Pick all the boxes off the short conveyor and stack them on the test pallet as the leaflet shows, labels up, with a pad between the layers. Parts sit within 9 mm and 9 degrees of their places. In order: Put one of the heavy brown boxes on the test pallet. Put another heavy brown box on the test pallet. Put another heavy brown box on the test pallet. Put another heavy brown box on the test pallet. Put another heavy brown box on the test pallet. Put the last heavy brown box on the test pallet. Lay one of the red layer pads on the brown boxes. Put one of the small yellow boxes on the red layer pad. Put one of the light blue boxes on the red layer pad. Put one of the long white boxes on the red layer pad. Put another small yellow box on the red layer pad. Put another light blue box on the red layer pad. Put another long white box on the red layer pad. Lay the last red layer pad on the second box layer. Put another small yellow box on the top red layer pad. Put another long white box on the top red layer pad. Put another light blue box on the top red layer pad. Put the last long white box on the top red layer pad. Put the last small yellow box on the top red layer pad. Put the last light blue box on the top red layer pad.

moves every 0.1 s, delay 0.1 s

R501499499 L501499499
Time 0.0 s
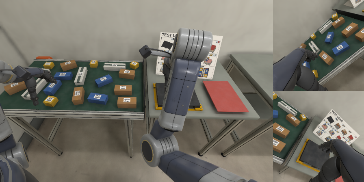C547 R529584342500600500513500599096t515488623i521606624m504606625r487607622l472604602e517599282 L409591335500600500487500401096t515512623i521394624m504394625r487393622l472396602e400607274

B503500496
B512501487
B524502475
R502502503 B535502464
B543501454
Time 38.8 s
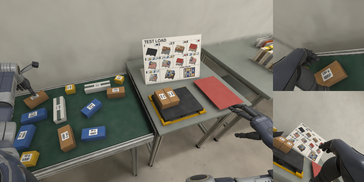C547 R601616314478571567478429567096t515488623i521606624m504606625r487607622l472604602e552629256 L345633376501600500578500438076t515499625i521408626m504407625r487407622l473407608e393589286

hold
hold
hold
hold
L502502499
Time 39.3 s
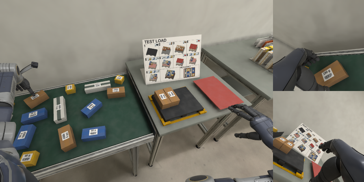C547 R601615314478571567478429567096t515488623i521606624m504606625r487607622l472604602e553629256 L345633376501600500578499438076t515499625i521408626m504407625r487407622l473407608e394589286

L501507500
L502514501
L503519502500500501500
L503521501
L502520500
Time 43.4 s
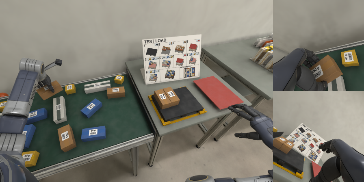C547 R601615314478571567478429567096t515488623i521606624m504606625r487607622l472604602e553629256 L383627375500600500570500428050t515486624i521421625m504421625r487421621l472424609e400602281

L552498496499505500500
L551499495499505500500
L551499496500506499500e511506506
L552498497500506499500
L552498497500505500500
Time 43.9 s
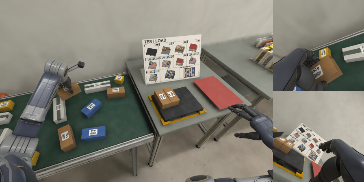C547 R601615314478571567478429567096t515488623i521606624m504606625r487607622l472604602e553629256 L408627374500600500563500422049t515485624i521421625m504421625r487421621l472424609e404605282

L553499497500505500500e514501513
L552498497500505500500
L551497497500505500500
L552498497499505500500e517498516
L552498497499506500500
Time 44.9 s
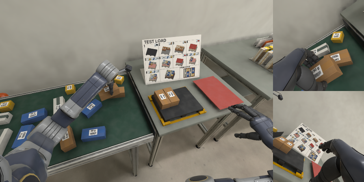C547 R601616314478571567478429567096t515488623i521606624m504606625r487607622l472604602e553629256 L464626371500600500546500411049t515485624i521421625m504421625r487421621l472424609e423605298

L552498497500505500500
L552499498500505500500
L552499498500506499500
L551499498501506499500t500488498m499505499e532489512
L550499497501505500500
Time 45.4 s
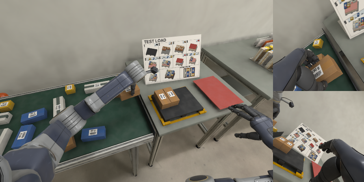C547 R600615314478571567478429567096t515488623i521606624m504606625r487607622l472604602e552629256 L493625370500600499537500407049t516485624i521421625m504421625r488421622l472425609e440600306

L545498497500505500500
L539498497500504499500
L530498497500503499500
L523498497501503500500t499487498
L516497498
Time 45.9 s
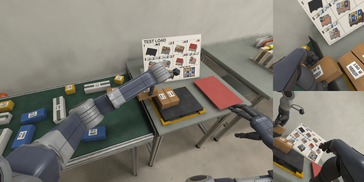C547 R600615314478571567478429567096t515488623i521606624m504606625r487607622l472604602e552629256 L516625369500600499530499405049t516485624i520421625m503421625r488421622l472425609e456595309

L509498499
L504499499
hold
L499498499
Le498496502
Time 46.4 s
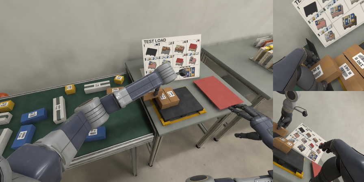C547 R600615314478571567478429567096t515488623i521606624m504606625r487607622l472604602e552629256 L522625369500600500528500404049t515485624i520421625m503421625r488421622l472425609e460594310

hold
hold
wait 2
L498499499
L497499499
hold
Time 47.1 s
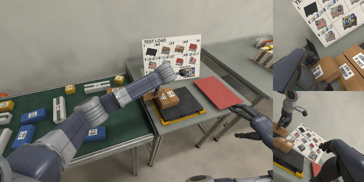C547 R600616314478571567478429567096t515488623i521606624m504606625r487607622l472604602e552629256 L521625369500600500528500404049t515485624i520421625m503421625r488421622l472425609e459593310

hold
hold
B501498500
B505490500
B511477500
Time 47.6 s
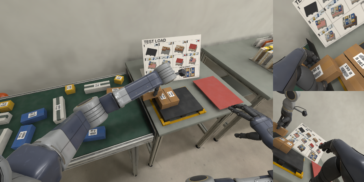C547 R601615314478571567478429567096t515488623i521606624m504606625r487607622l472604602e552629256 L521625369500600500528500404049t515485624i520421625m503421625r488421622l472425609e459593310

B518465501
B522456501
Lt499487499i501506499m501505499r499501500 B525450500
B527446500
L498498498500500500500 B528446501
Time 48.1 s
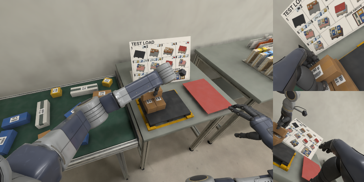C547 R600616314478571567478429567096t515488623i521606624m504606625r487607622l472604602e549629255 L521625369500600500528500404049t515485624i521421625m504421625r487421622l472425609e456593309

B526449501
Lt499488498m500504499 B522455500
Lt499489498 B518464500
Li500505500 B513475500
Lt500488499 B507487500
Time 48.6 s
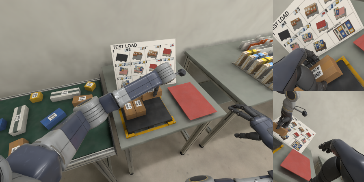C547 R599616313478571567478429567096t515488623i521606624m504606625r487607622l472604602e550629255 L520625368499600500528500404050t514486624i521421625m504421625r487421622l472425609e457593310

Lt500487498
Lt500486498i500506499m500505499
hold
Lt501487498
hold
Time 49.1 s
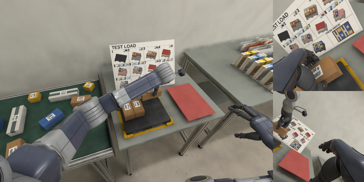C547 R601615314478571567478429567096t515488623i521606624m504606625r487607622l472604602e553629256 L521625369500600500528500404049t515485624i521421625m504421625r487421622l472425609e459593310

hold
hold
hold
L498502498
L499507498
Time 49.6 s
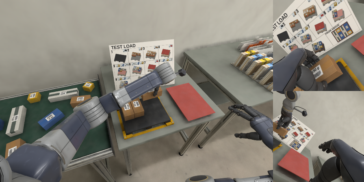C547 R600616314478571567478429567096t515488623i521606624m504606625r487607622l472604602e552629256 L521625369500600500528500404049t515485624i521421625m504421625r487421622l472425609e459593310

L500514498
L501518498
L500518498
L499514499
L498510499
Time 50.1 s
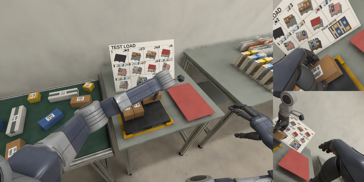C547 R600616314478571567478429567096t515488623i521606624m504606625r487607622l472604602e552629256 L521634368499600500528500404049t515485624i521421625m504421625r487421622l472425609e459596308

L499505499
hold
L499499499
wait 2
L497502500
L495505501
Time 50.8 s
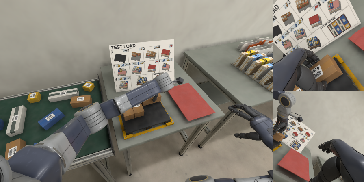C547 R600616314478571567478429567096t515488623i521606624m504606625r487607622l472604602e552629256 L521637368500600500528500404049t515485624i521421625m504421625r487421622l472425609e459598307

L495506501
L496505500
L497503500
L498502499
hold
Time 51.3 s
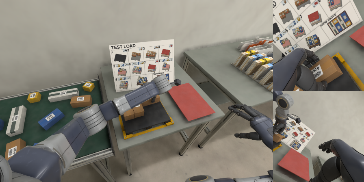C547 R600616314478571567478429567096t515488623i521606624m504606625r487607622l472604602e552629256 L520640369500600500528500404049t515485624i521421625m504421625r487421622l472425609e457599307

hold
hold
L500500499t500493500i500503500m500503500r500501500
Lt500501500i500501500m500501500r500501500
L499499499500500499500t500501500i500498500m500498500r500498500l500498500
Lt500502500i500497500m500497500r500497500l500497500
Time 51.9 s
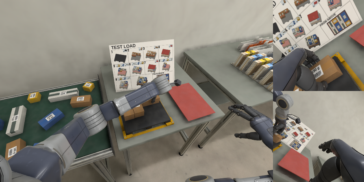C547 R600616314478571567478429567096t515488623i521606624m504606625r487607622l472604602e552629256 L520640369499600500528500404051t515487624i521420625m504421626r487421622l472425609e458599306

Lt500503500i500496500m500496500r500495500l500496500
Lt500508500i500492500m500492500r500492500l500489500
Lt500510500i500491500m500491500r500490500l500485499
hold
hold
